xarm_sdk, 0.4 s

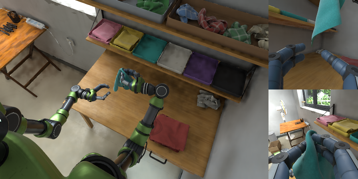R 597 -8 1236, 42 89 -16, 91 -42 0, 0, tips 0 -12 146, 12 5 147, -12 4 146. L 569 124 982, 66 -72 22, -74 -68 0, 32, tips 0 25 145, 12 -24 146, -12 -24 146. Base. Camera 120 -305 2017, 45 22 -86, 46 -89 1
right.set_servo_cartesian([597.1, -8.4, 1235.8, -179.4, -80.6, 64.3])
right.set_gripper_position(0)
right.move_thumb(0.0, -11.5, 146.1)
right.move_index(11.5, 5.5, 146.8)
right.move_middle(-11.5, 4.2, 146.4)
left.set_servo_cartesian([569.0, 123.6, 982.4, -0.4, -77.1, 132.9])
left.set_gripper_position(216)
left.move_thumb(0.0, 25.1, 145.3)
left.move_index(11.5, -23.8, 146.3)
left.move_middle(-11.5, -24.3, 146.1)
base.move(0.0, 0.0, 0.0)

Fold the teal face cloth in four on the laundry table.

right.set_servo_cartesian([598.0, -10.6, 1236.6, -181.2, -80.8, 67.0])
right.move_thumb(0.0, 9.1, 136.1)
right.move_index(11.5, -9.3, 140.0)
right.move_middle(-11.5, -9.5, 139.5)
left.set_servo_cartesian([573.5, 120.1, 979.7, 0.6, -76.1, 131.4])
left.set_gripper_position(215)
left.move_thumb(0.0, 25.5, 145.2)
left.move_index(11.5, -23.9, 146.3)
left.move_middle(-11.5, -24.4, 146.1)
base.move(-0.1, 0.0, 0.0)
